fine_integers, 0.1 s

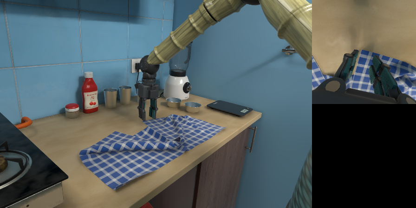R 833 -298 861, 0 0 -100, -32 -95 0, 41. Camera 177 389 1233, 63 -71 -32, -74 -67 5
83306,-29769,86110,-30976,5034,28,4056

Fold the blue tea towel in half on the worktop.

83346,-29663,84265,-30976,5021,2,4057
